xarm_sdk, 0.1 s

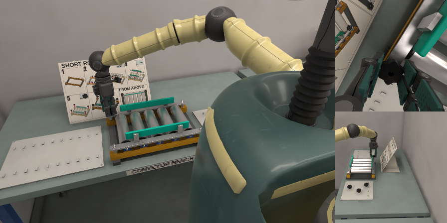R 739 286 96, 0 0 -100, -97 -22 0, 36. Base. Camera -157 282 659, 79 -24 -56, -31 -95 -2
arm.set_servo_cartesian([739.1, 286.1, 95.5, 179.9, 0.2, -77.1])
arm.set_gripper_position(271)
base.move(0.0, 0.0, 0.0)

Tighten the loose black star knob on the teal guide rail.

arm.set_servo_cartesian([740.1, 287.0, 95.4, 180.1, 0.0, -104.2])
arm.set_gripper_position(198)
base.move(0.1, 0.0, 0.0)
